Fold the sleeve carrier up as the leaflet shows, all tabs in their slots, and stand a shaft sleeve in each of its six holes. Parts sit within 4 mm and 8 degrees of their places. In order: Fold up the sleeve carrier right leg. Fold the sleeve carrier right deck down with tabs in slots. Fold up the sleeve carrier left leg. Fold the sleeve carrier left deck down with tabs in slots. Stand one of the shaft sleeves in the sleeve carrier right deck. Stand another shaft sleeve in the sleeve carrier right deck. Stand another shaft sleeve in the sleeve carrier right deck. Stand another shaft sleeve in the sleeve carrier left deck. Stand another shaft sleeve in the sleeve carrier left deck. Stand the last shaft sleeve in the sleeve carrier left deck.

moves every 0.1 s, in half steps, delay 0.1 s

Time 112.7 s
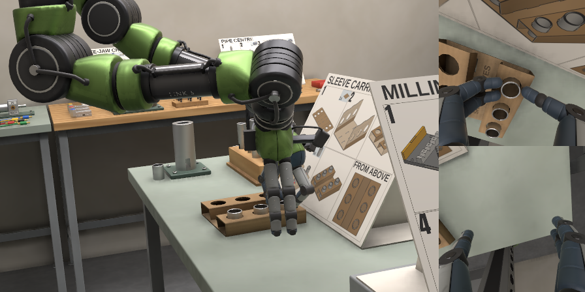C512 R518581498500600500505500400126t500425645i512574647m488574647e435518501 L528598565498600503555504417033t500525629i512476631m488475631e443504593

L460430552500488500500t500504501
L438450582500482500500
L425472601500478500500
L417490612500476500500
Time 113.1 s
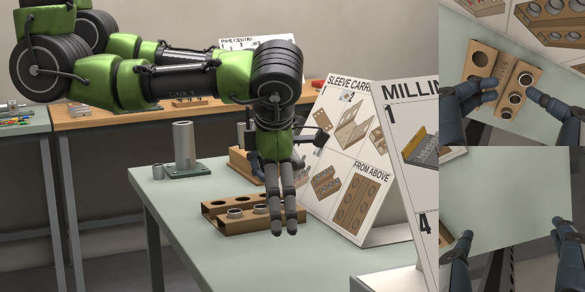C512 R518581498500600500505500400126t500425645i512574647m488574647e435518501 L521589575498600503562503421040t500529630i512472631m488472631e428512598

L416498614500474500500
L415500617500474500500
L414500615500474500500
L416500614500474500500
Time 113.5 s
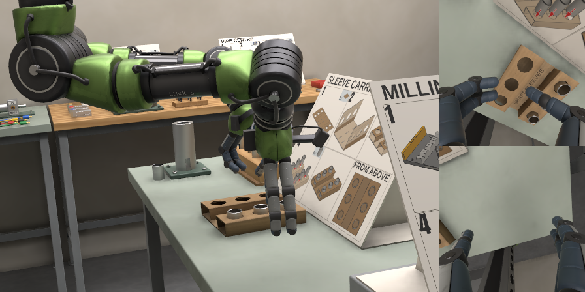C512 R518581498500600500505500400126t500425645i512574647m488574647e435518501 L508589594498600502572502431040t500529630i512472631m488472631e411517603

L416500614500474500500
L416500614500476500500
L416500614499476498500
L416500614500476500500
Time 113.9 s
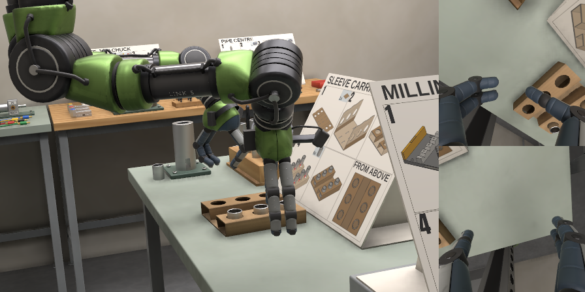C512 R518581498500600500505500400126t500425645i512574647m488574647e435518501 L494589612499600500581501442040t500529630i512472631m488472631e398518603

L416500614502474499500
L416500614502474499500
L415500612502474499500
L415500612500474500500
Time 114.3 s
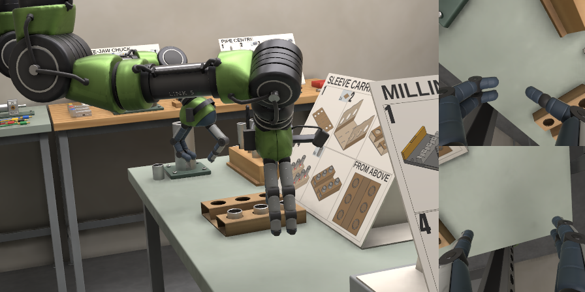C512 R518581498500600500505500400126t500425645i512574647m488574647e435518501 L481589630499600500589501454040t500529630i512472631m488472631e389518600

L416500614500474500500
L416502614500476500500
L419502615502476499500
L416502614502476499500
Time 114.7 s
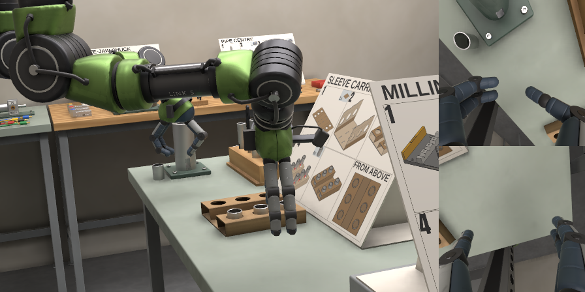C512 R518581498500600500505500400126t500425645i512574647m488574647e435518501 L469589646500600499594500466040t500529630i512472631m488472631e388518598

L419502611502476499500
L432512592501482502500
L450520568501488502500
L471520541
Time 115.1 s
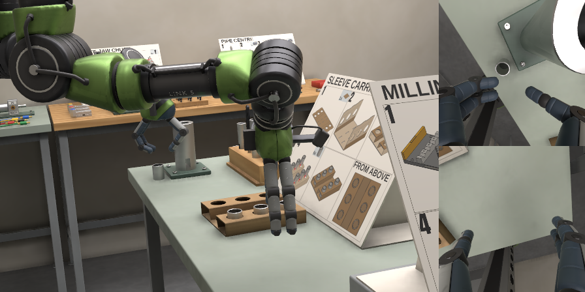C512 R518580498500600500505500400126t500425645i512574647m488574647e435518501 L456591664501600499598499478040t500529630i512472631m488472631e391518599

L485512519
hold
hold
hold
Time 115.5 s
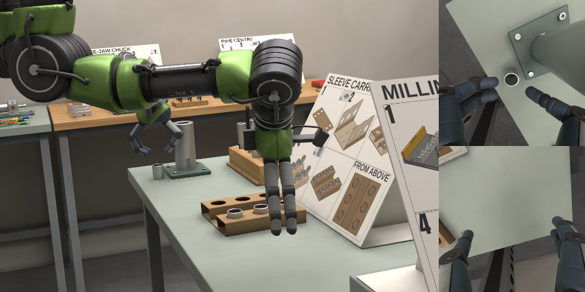C512 R518581498500600499505499400126t500425645i512574647m488574647e435518501 L455592667500600499598500479040t500529630i512472631m488472631e392518600

L498518501t500499500m500501500
L500536500502500499500t500497499i500502499m500502499
L500552500i500503500m500503500
L500552500t500497499i500502499m500502499
L498538501502500499500t500499500i500501500m500501500
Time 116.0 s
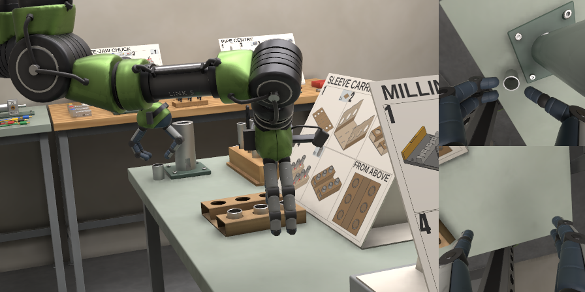C512 R518581498500600499505499400126t500425645i512574647m488574647e435518501 L455597667500600500598500479036t500527629i512474630m488474631e392518601

hold
hold
Lt500496500i500504500m500504500
Lt500495500i500505500m500505500
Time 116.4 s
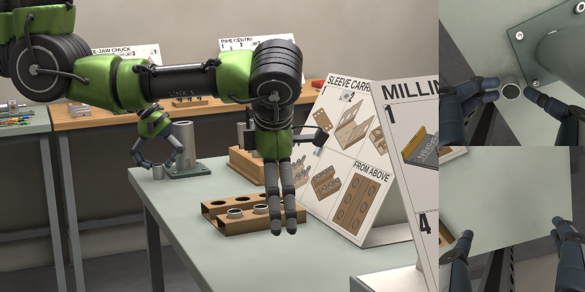C512 R518580498500600499505499400126t500425645i512574647m488574647e435518501 L455602667500600500598500479034t500526629i512475630m488474631e393518602

Lm500505500
Lt500495500i500505500m500505500
Lt500498500i500505500m500505500
Lt500501500m500499500
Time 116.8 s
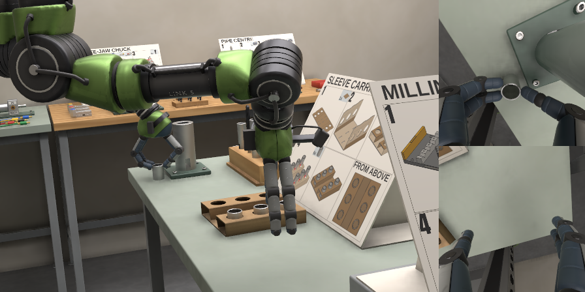C512 R518581498500600499505499400126t500425645i512574647m488574647e435518501 L455602667500600501598500479024t500521629i512480630m488479631e393518602

Li500505500m500499500
Lt500497499i500500499m500502499
L499500498t500493497i500501499m500505498
Lt500494498i500500499m500504499
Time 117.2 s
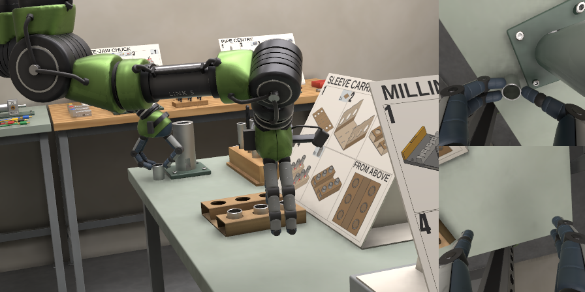C512 R518581498500600499505499400126t500425645i512574647m488574647e435518501 L455602667500600501598500479023t500522629i512483630m488479631e393518602

L499494498t500496499
L497472499t500497499
L499446498t500496498i500502499m500505498
L504414486500502500500
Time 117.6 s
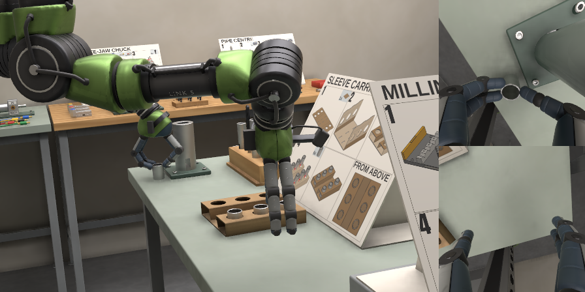C512 R518581498500600499505499400126t500425645i512574647m488574647e435518501 L455600667500600501598500479022t500520629i512482630m488479631e392518601

L513400467500504500500
L528418435501508502500t500495498i500503499m500506498
L540448406501512502500
L550478384501516502500i500504498m500507497
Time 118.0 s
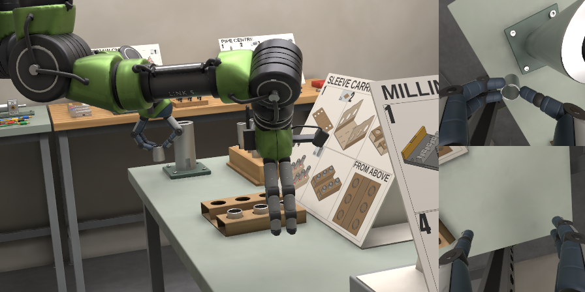C512 R518580498500600499505499400126t500425645i512574647m488574647e435518501 L458586661500600501597500476021t500519629i512482630m488479631e388518596

L553492375501516502500
L555498372500516500500t500494498
L555500372498516501500i500503499
L555500372498516501500
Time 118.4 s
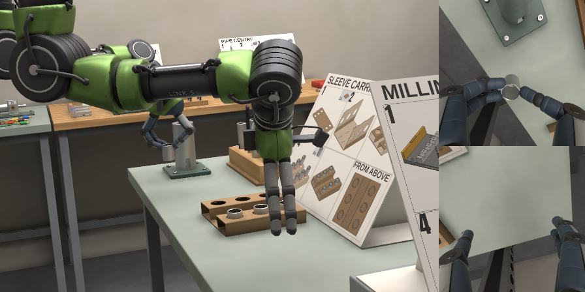C512 R518581498500600499505499400126t500425645i512574647m488574647e435518501 L467584641498600502595502468021t500519629i512483630m488480631e382517594

L555500372498518501500
L554500370500518500500
L556500370500516500500
L556500370500516500500
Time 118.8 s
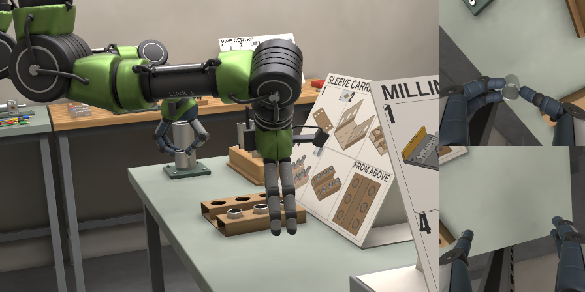C512 R518581498500600499505499400126t500425645i512574647m488574647e435518501 L475584623497600502591503460021t500519629i512483630m488480631e380517597

L556500371498516501500
L556498371498516501500
L555502372498516501500
L554510376498516501500
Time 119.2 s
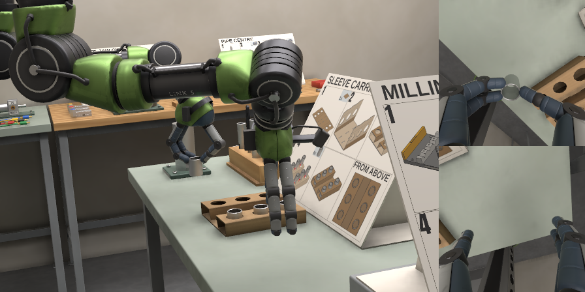C512 R518581498500600499505499400126t500425645i512574647m488574647e435518501 L485584600497600503587505451021t500519629i512483630m488480631e387518602

L550524384498514501500
L538538413498510501500
L524546442
L510538472
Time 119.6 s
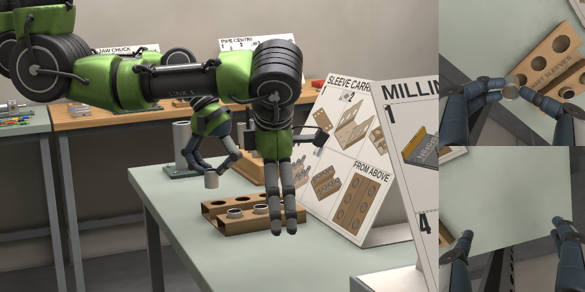C512 R518581498500600499505499400126t500425645i512574647m488574647e435518501 L493589583496600503583505445021t500519629i512483630m488480631e397518602

hold
hold
Lt500497499i500502499m500505498
hold
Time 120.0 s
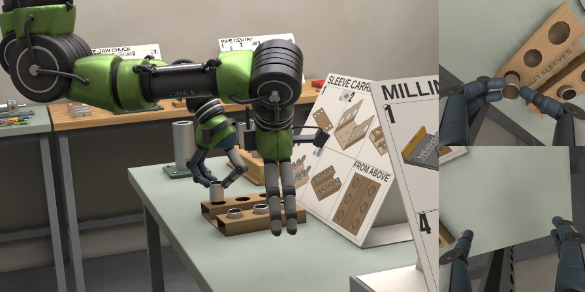C512 R518581498500600500505500400126t500425645i512574647m488574647e435518501 L494592580496600503583505444021t500519629i512483630m488480631e398518602

hold
L500510500501500496500t500496498
L503520501
L503530501501500496500
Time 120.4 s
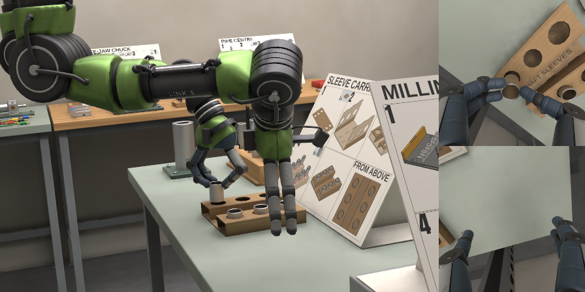C512 R518581498500600500505500400126t500425645i512574647m488574647e435518501 L494593580497600503583504444021t500520630i512483630m488480631e398518602

L503532501
L500534500
L498530501t500497498i500501499m500504498
L498522501t500499500i500501500m500501500
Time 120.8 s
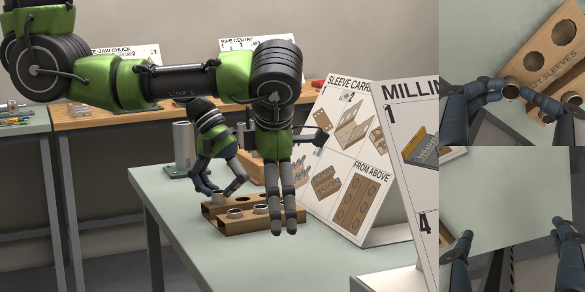C512 R518581498500600500505500400126t500425645i512574647m488574647e435518501 L495599580498600503583503444021t500520629i512483630m488480631e399518602

L498512501t500501500i500499500m500499500
Lt500502500i500498500m500498500
L498496501t500504501i500496500m500497500
L498476501t500506501i500495500m500496500
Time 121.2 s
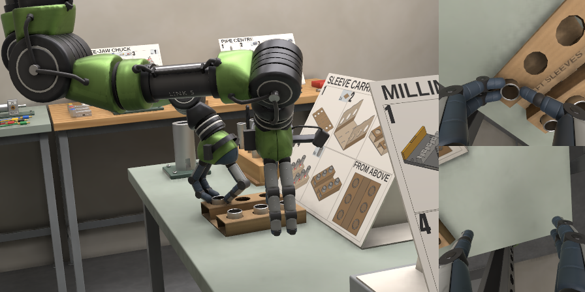C512 R518581498500600500505500400126t500425645i512574647m488574647e435518501 L495601580499600503583503444024t500520629i512481630m488478631e400518602

L495450504t500509500i500492500m500493499
L491426524500496500500t500506500m500496499
L482416552500490500500
L474426586499484498500
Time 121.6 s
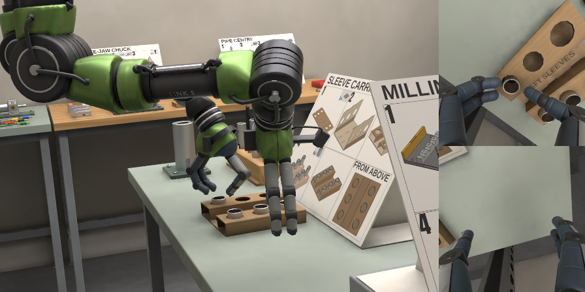C512 R518581498500600500505500400126t500425645i512574647m488574647e435518501 L494593582499600503583503445038t500528630i512474630m488472631e396518602

L469442610499478498500
L465458624500476500500
L466464628500474500500
L465466630500476500500
